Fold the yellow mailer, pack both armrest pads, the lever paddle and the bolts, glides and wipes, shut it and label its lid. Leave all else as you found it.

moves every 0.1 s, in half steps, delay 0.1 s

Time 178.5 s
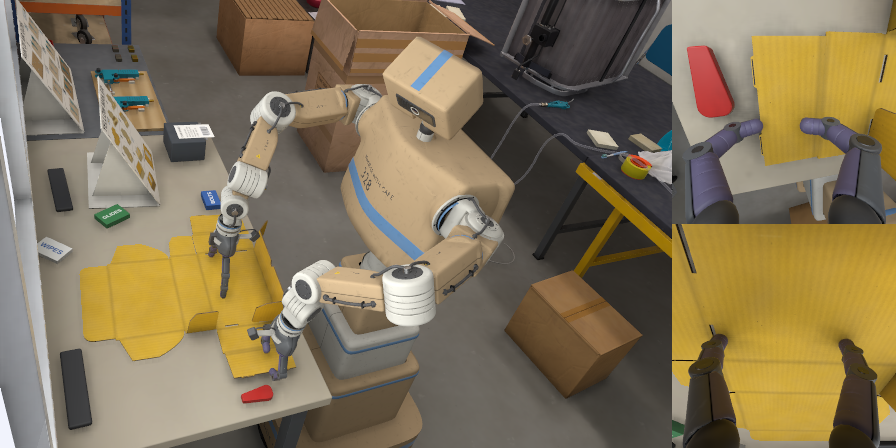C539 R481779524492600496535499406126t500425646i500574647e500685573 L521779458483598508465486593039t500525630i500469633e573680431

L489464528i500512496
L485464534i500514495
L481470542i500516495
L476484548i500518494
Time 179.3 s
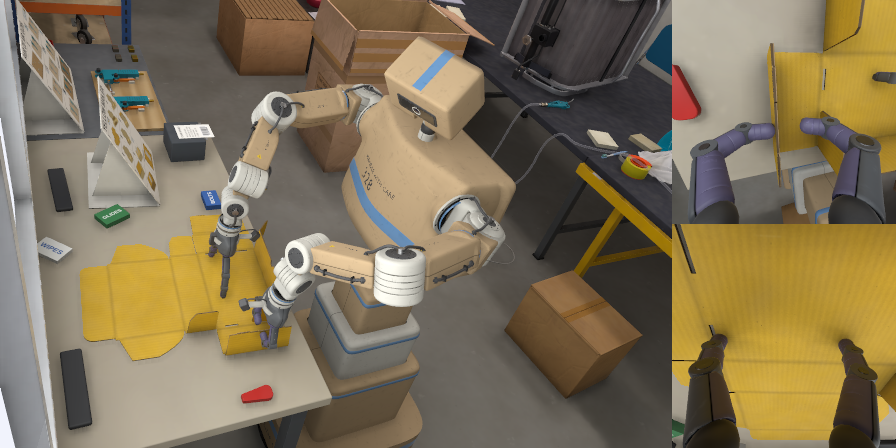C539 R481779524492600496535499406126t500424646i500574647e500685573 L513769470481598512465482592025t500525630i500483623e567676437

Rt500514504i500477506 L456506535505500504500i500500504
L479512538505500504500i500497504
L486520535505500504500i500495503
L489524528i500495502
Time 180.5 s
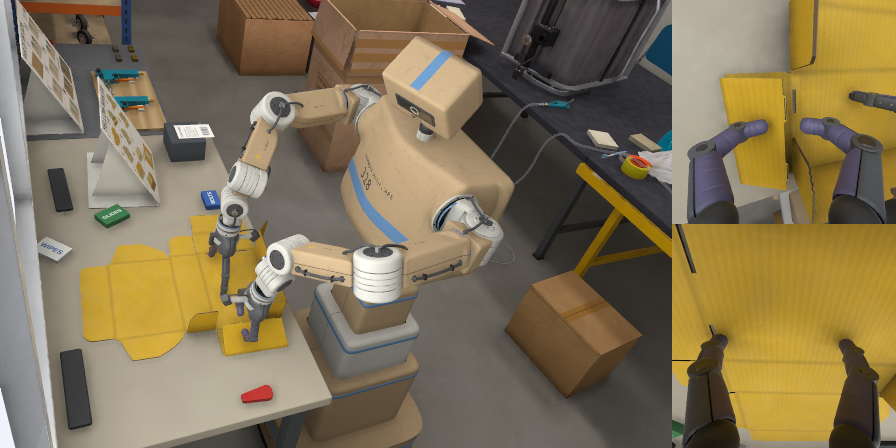C539 R481779524492600496535499406126t500425646i500574646e500685573 L503775479479596518466476591034t500525630i500475631e560683444

L519480458
L516490461496500498500
Rt500515505 L509494476i500501500
Ri500476506 Li500502499
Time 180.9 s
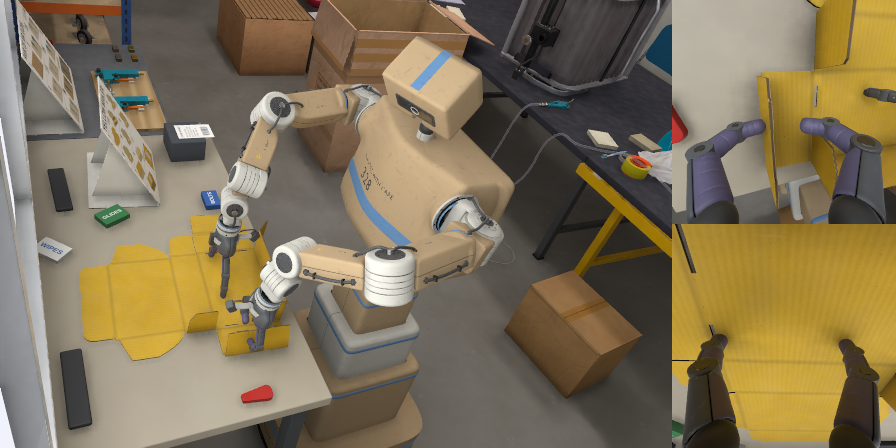C539 R481779524492600496535499406126t500425646i500574646e500685573 L506771471480597515465479591036t500525630i500473632e564679440

Li500503499
hold
hold
Li500502499
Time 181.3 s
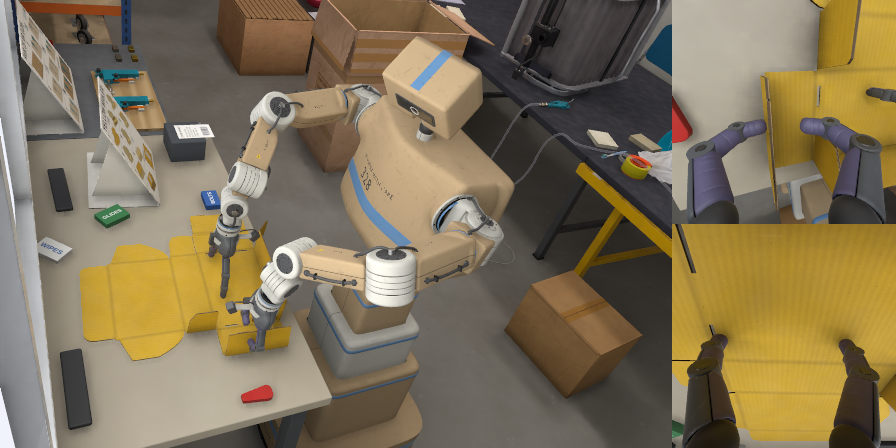C539 R481779524492600496535499406126t500425646i500574646e500685573 L506771470481597515465479591034t500525630i500474631e564679439

Ri500475507 L501498502497500500500t500495500i500501499
L502502493490500497500t500489500
L506508485482500493500t500489500
L508510481480500493500t500497500
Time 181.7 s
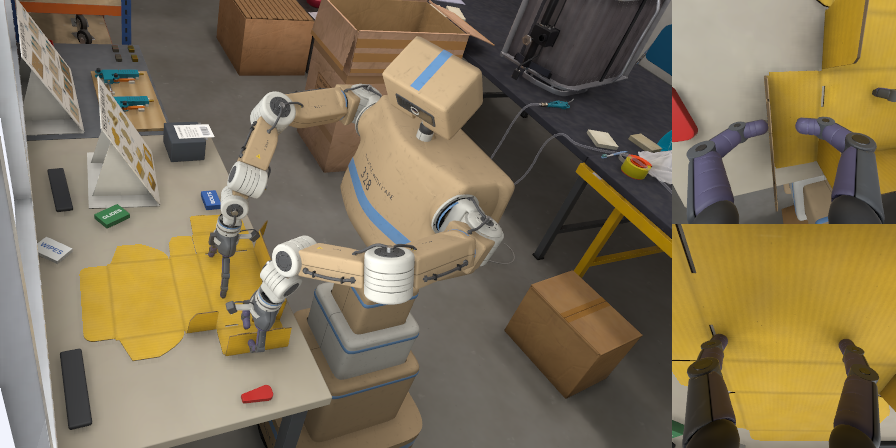C539 R481779524492600496535499406126t500425646i500574646e500685573 L507772469482598510465484592026t500518630i500475630e564679440

L508510481481500492500t500502498i500509497
L504506489488498494500t500502500i500504500
Lt500499501i500511501
L501498502497500500500t500498501i500505502
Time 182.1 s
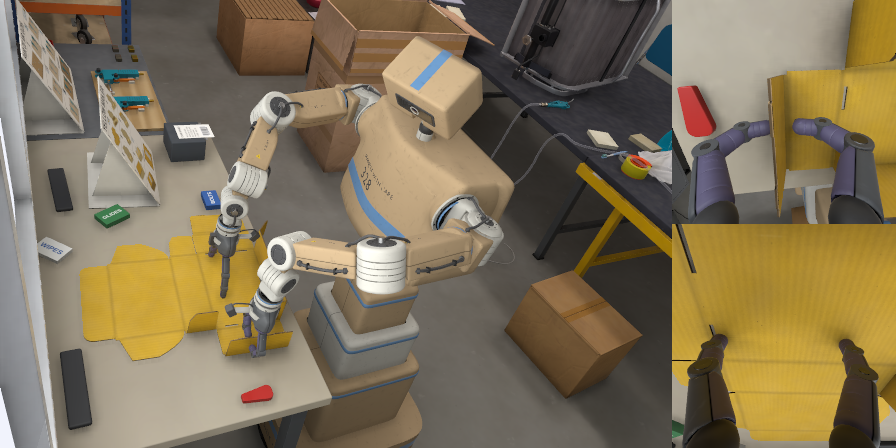C539 R481779524492600496535499406126t500425646i500574646e500685573 L508774465487599499464496593020t500517629i500480629e560678445

Lt500497500
Rt500515506i500474507 Lt500497500i500505500
Lt500497500i500505500
Lt500497500i500505500
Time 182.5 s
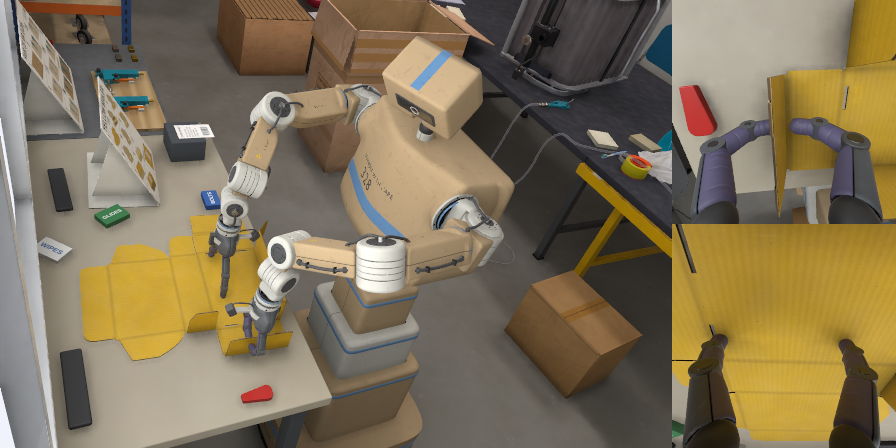C539 R481779524492600496535500406126t500425646i500574647e500685573 L508774465487599499464497593011t500514630i500486631e560678445

Lt500497500i500499500
Rt500515505 Lt500496500
Lt500496500
Rt500515504 Lt500496500
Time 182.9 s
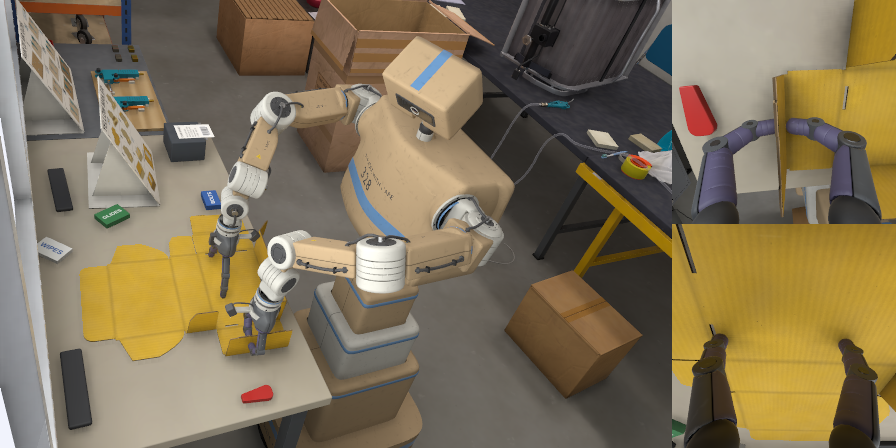C539 R481779524492600497535500406126t500425647i500574647e500685573 L508774465487599499464496593006t500510630i500487631e560678445

Lt500496500
Rt500514504 Lt500499498i500505497
Lt500494495i500514492
Ri500474506 Lt500499500i500502500
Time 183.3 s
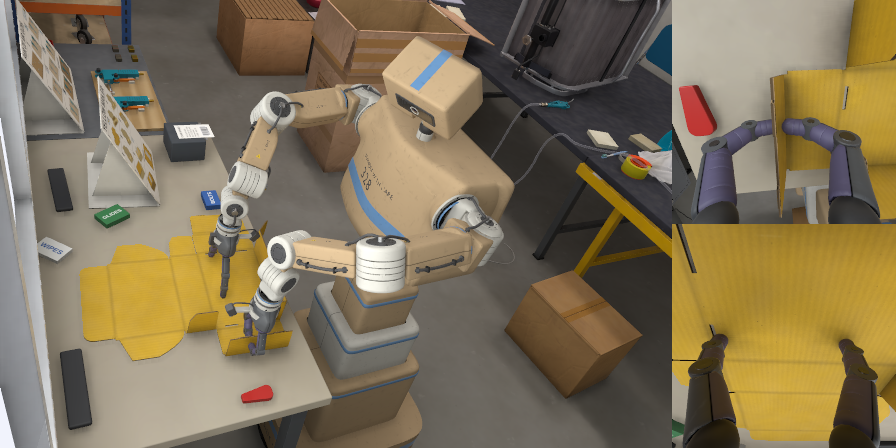C539 R481779524492600497535500406126t500425646i500574647e500685573 L508774465487599499464497593002t500506630i500487631e560678445

Lt500495497i500507496
Lt500489493i500516490
L498494504t500485488i500524482
L495478516490500497500i500523483
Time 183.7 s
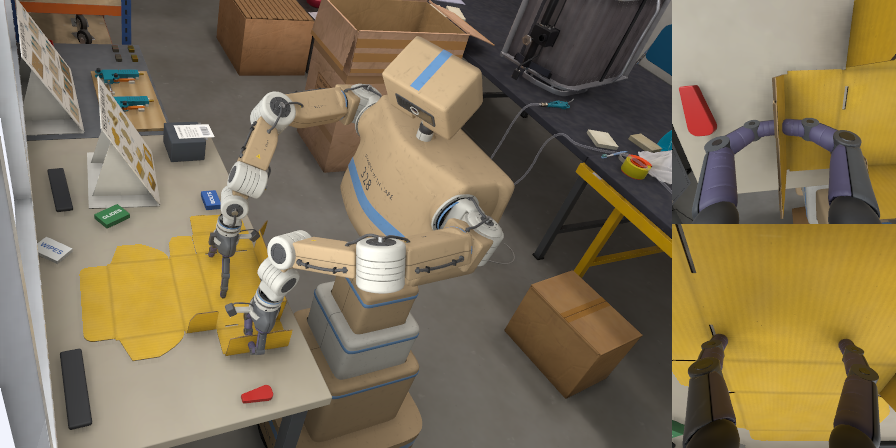C539 R481779524492600496535499406126t500425646i500574646e500685573 L508774465487599499464496593000t500505629i500490629e560678445

L492462529482500493500t500484488i500524482
L486458538478500491500
L482460543478500491500
L484466545482500493500
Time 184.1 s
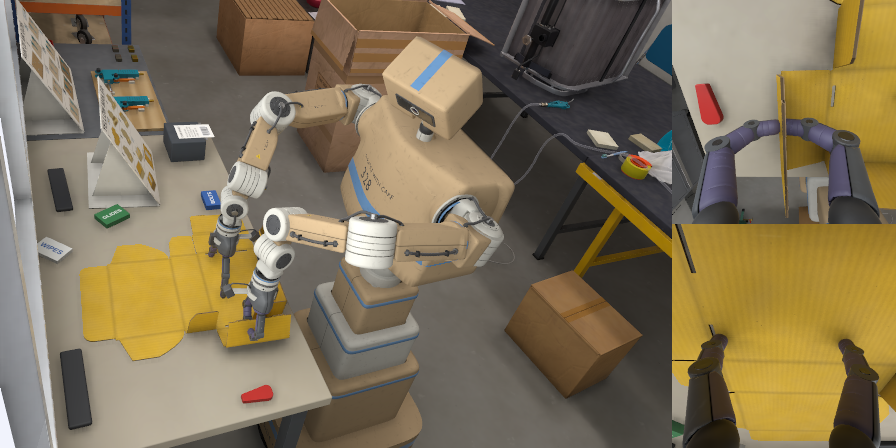C539 R481779524492600496535499406126t500425646i500574646e500685573 L507767470492599486464511593000t500504629i500489630e555674455

L484474545484500495500
L485482544485500494500
Ri500474507 L486488538489500496500
L496500511501500502500
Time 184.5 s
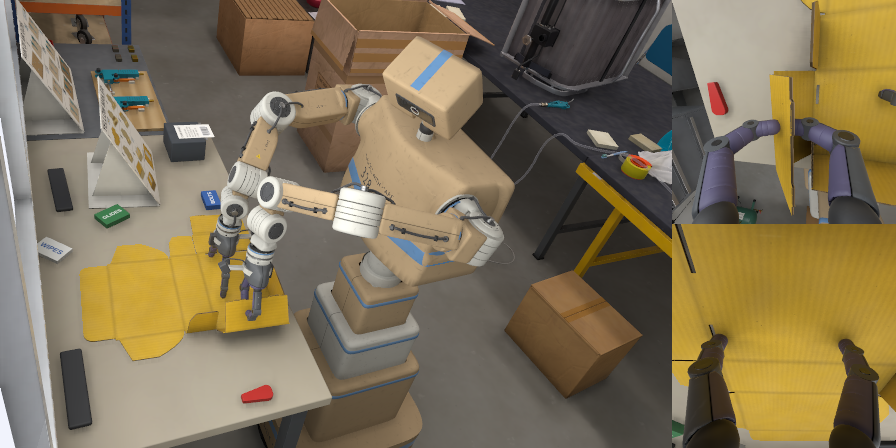C539 R481779524492600496535499406126t500425646i500574646e500685573 L504762476496596474465523591000t500505630i500489630e549671472

L505510484512500506500t500487489i500521487
L510516473520500507500t500495497i500508497
L509516476524500509500t500501500i500499500
L507512482526500511500t500504500i500497500
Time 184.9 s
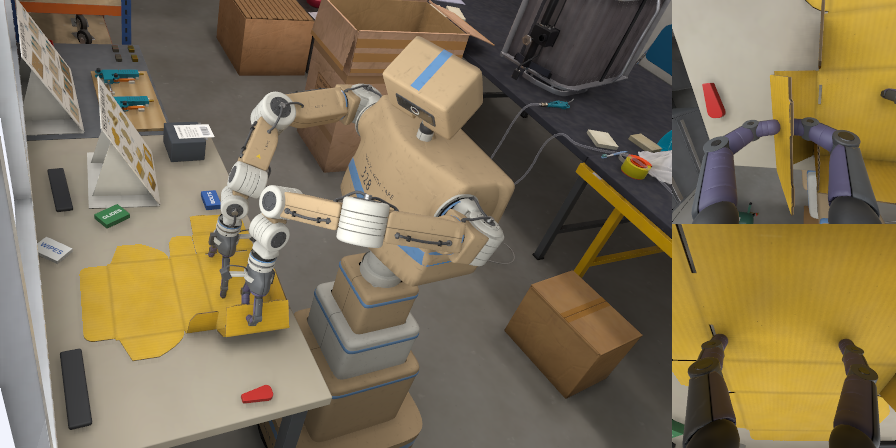C539 R481779524492600496535500406126t500425646i500574647e500685573 L505763474494598479465518592000t500505631i500489630e550672466

L505508486526498511500t500507500i500495500
L504502492515498506500t500519499i500485500
L502500499507500502500t500515500i500488501
L500498503t500509499
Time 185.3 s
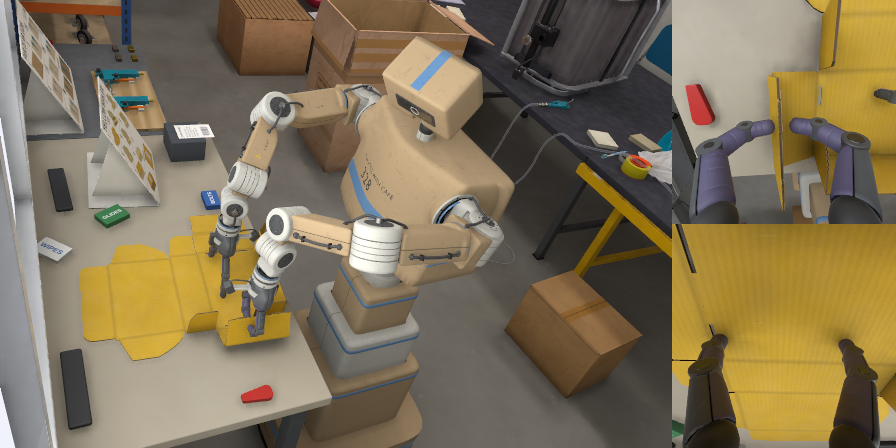C539 R481779524492600496535499406126t500425646i500574647e500685573 L506765471488599495464500593022t500518631i500480630e556673452

L501498502i500500501
R503526508t500513502i500480503 L501492502503500500500t500502500i500501500
R504498515502494499500t500514501i500484501 L499464506514500505500t500502500i500501500
R501468524503486498500t500513500i500486500 L495436516522500509500t500505500i500496500
